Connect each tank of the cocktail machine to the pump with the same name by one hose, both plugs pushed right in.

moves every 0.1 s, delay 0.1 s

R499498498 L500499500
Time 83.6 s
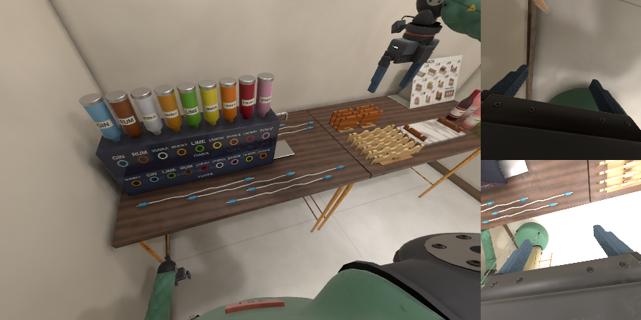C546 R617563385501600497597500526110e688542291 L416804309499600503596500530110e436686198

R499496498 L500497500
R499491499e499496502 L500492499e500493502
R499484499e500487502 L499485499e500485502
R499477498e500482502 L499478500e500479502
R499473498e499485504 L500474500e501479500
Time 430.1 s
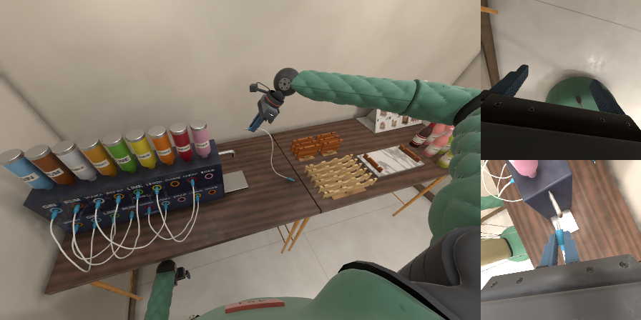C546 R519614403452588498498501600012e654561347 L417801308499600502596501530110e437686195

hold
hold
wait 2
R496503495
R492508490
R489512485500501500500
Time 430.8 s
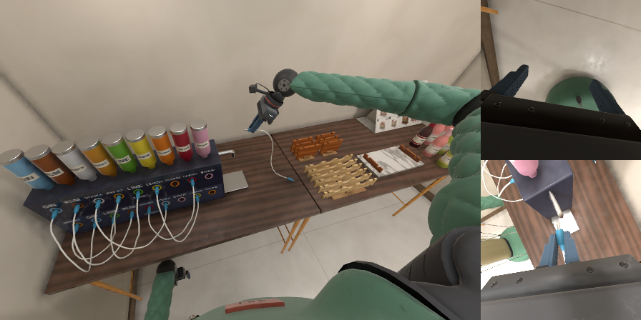C546 R518615402452588498498501600012e654561347 L417801308499600502596501530110e437686196

R488514483
R487515481500501500500
R486515481
R486515480500501500500
R486515480
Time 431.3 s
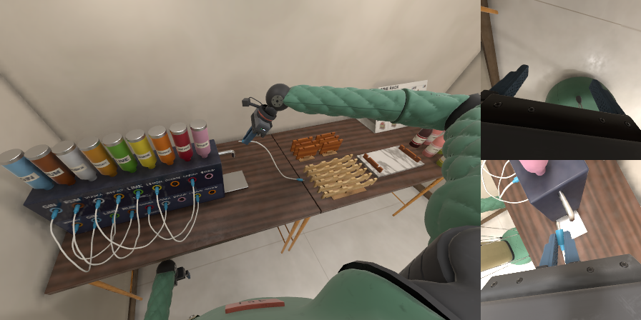C546 R512623394452588499500502600012e652564349 L417801308499600502596501530110e437686196

R486515480500501500500
R487514481501502500500e492505506
R488514480501505500500
R488513479500508500500
R487515477500510500500
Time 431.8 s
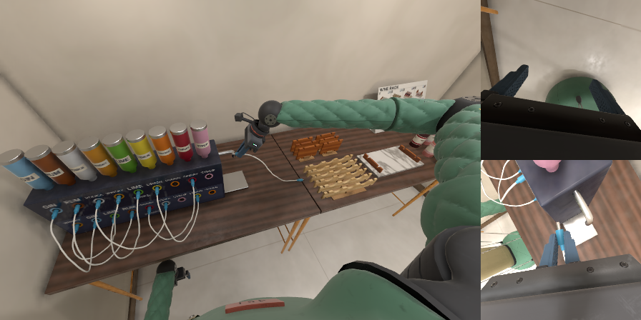C546 R505632383452588502506501600012e649568351 L417801308499600502596501530110e437686196

R487515477500511500500
R489514477500511500500
R490513478500511500500
R489512479500511500500
R489511481500511500500
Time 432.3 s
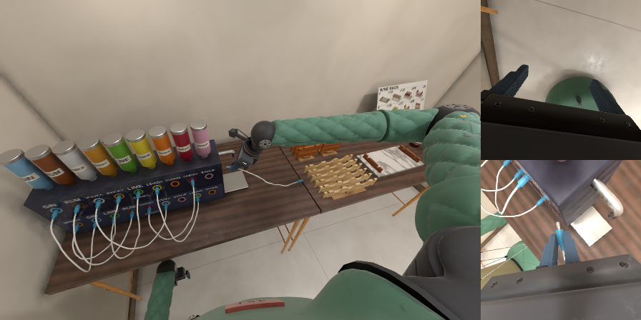C546 R499640371453588511526501597012e646574353 L417801308499600502596501530110e437686196

R489510484500512500500
R488509486500512500500
R488507488500513500500
R489506489500513500500
R490505489501514499500e483514508
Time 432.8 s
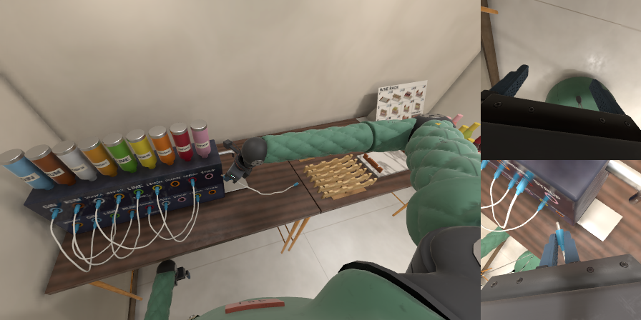C546 R493646364457588521547502588012e639583356 L417801308499600502596501530110e437686196

R490505489501514499500
R490505490500514500500
R490505491500514500500
R490503492500514500500
R490503493500514500500
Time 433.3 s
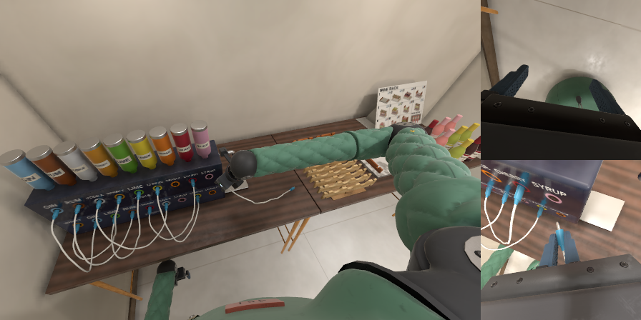C546 R487650358464588532568501573012e630593360 L417802308499600502596501530110e437686196

R491503495501513500500
R492503496501513500500e478513507
R491503497500514500500
R491502499500514499500
R490502500500514499500
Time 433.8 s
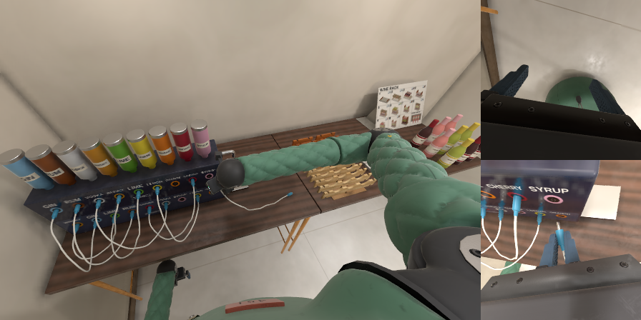C546 R482652356473588540584502554012e619600363 L417801308499600502596501530110e438686196

R489502502500514500500
R490502504500514500500
R490501505501513500500
R491500505501510500500e481506504
R494499503500508500500
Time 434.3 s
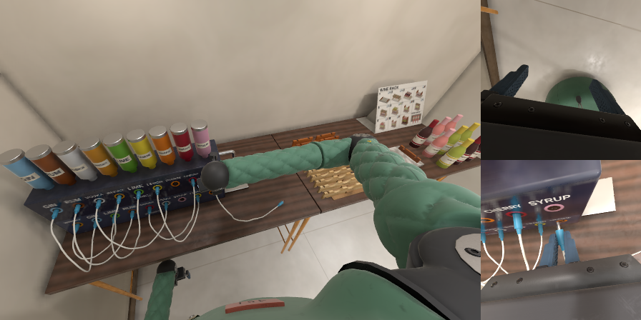C546 R476653358484588545595501531012e607608365 L417801308499600502596501530110e438686196

R497498501
R499499499
hold
hold
hold
hold
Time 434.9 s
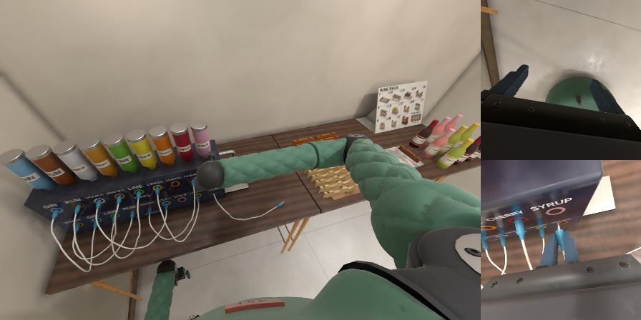C546 R475653359486588546596501527012e604609366 L417801308499600502596500530110e438686196

R500499499
hold
R500499499
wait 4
R499498500501501499500
R498498501
R498498503
R498498504
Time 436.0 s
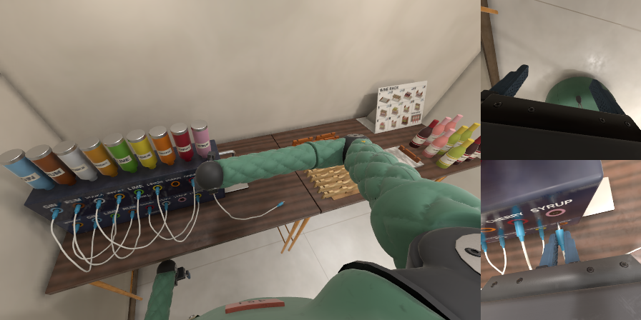C546 R474653360487588546597500526012e603609366 L417801308499600502596500530110e438686196

R498498504
R498499504
R498499503
R498499503
R498498503
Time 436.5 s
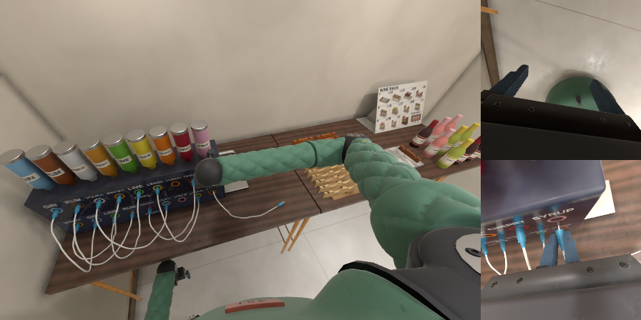C546 R473653363487588546597500526012e603609366 L417801308499600502596500530110e438686196

R499498503
R499498502
R499499502
R499499503
R499499503
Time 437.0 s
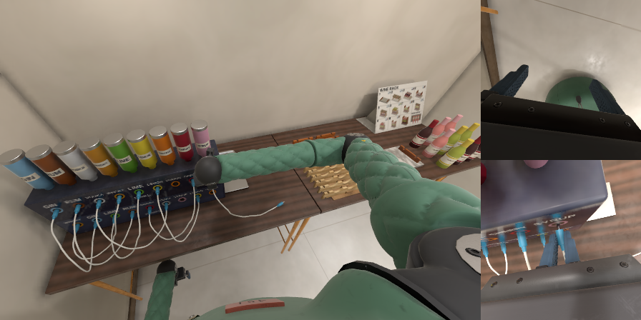C546 R473653365487588546597500526012e603609367 L417801308499600502596500530110e438686196

R499499503
R499499504
R499499504
R499499504e498496502
R498499504
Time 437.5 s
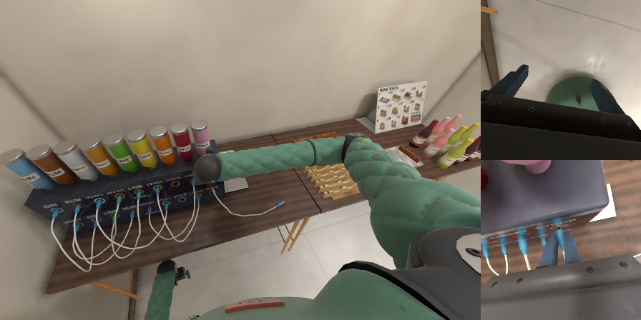C546 R473653366487588546596501526012e602608367 L417801308499600502596500530110e438686196

R498499505
R497499505
R497499505
R498499504
R498499504
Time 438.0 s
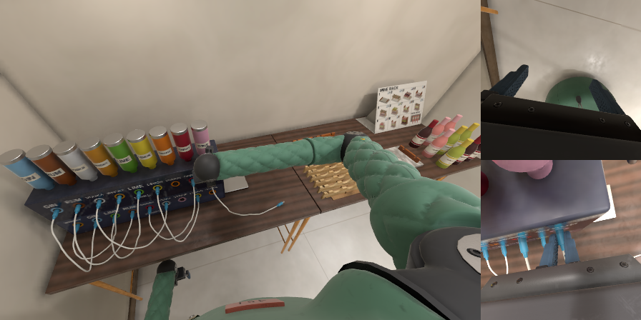C546 R472653367488588546597500526012e602607368 L417801308499600502596501530110e438686196

R497499505
R497499506
R499499499500500500500
R499499500501500500500
hold
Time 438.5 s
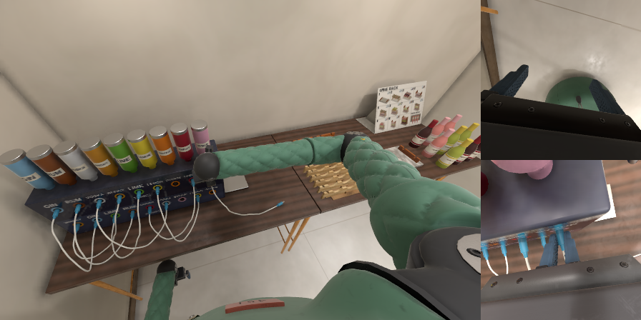C546 R472653367488588545597500526012e602608368 L417802308499600502596501530110e438686197

hold
hold
hold
R499499498501500501500
R499500497
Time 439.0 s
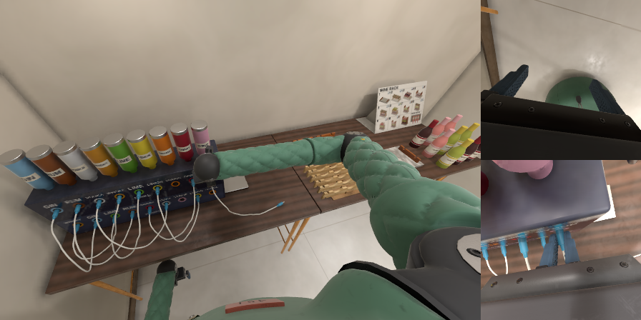C546 R472653367488588545597500526012e602608368 L417801308499600502596501530110e438686196

hold
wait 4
R499499498500500500515
R499499500500500500514
hold
hold
